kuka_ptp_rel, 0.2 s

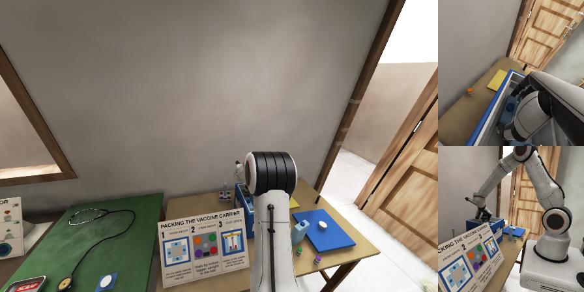R joints 18 28 105 -71 45 116, 637 -305 184, 26 -2 -96, -9 -100 0, 56, tips 22 14 177, 21 119 178, 9 64 89, -15 61 79, -31 60 72. Torso joints 525. Base. Camera 30 128 900, 84 -26 -47, -30 -96 0

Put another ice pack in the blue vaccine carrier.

PTP_REL {A1 0.00, A2 0.65, A3 -0.08, A4 -0.53, A5 -0.34, A6 0.90}
GRIP(41.5)
